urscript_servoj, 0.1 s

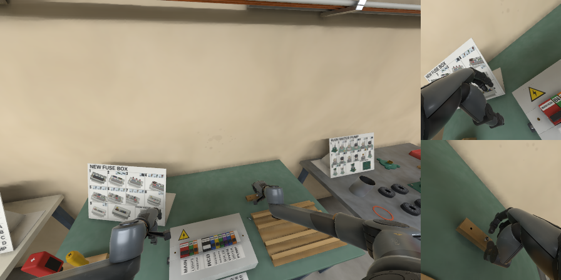R joints 17 62 -58 79 -2 -28 77, 562 -430 868, 8 -19 -98, 99 -7 10, 7, tips 17 30 108, 25 63 109, 6 44 75, -13 40 67. L joints 41 67 -83 135 9 -71 94, 437 120 1023, 0 0 -100, -100 3 0, 70, tips 17 -4 124, 28 -90 125, 6 -90 125, -16 -90 121. Torso joints 843. Base. Head -14 34. Camera 136 -22 1616, 80 -20 -56, -25 -97 0
servoj([0.2908, 1.0736, -1.0129, 1.3799, -0.0281, -0.4880, 1.3451]) # right
rq_move(236) # right
set_thumb([0.017, 0.030, 0.108]) # right
set_index([0.025, 0.063, 0.109]) # right
set_middle([0.006, 0.044, 0.075]) # right
set_ring([-0.013, 0.040, 0.067]) # right
servoj([0.7135, 1.1648, -1.4514, 2.3542, 0.1569, -1.2429, 1.6361]) # left
rq_move(69) # left
set_thumb([0.017, -0.004, 0.124]) # left
set_index([0.028, -0.090, 0.125]) # left
set_middle([0.006, -0.090, 0.125]) # left
set_ring([-0.016, -0.090, 0.121]) # left
set_torso([0.843])
set_base([0.000, 0.000, 0.0000])
set_head([-0.2505, 0.5991])

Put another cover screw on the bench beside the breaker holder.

servoj([0.2903, 1.0664, -1.0119, 1.3703, -0.0327, -0.4844, 1.3456]) # right
rq_move(237) # right
set_index([0.025, 0.062, 0.109]) # right
set_ring([-0.013, 0.040, 0.066]) # right
set_thumb([0.017, -0.003, 0.124]) # left
set_index([0.027, -0.090, 0.125]) # left
set_ring([-0.017, -0.090, 0.121]) # left
set_head([-0.2507, 0.5981])
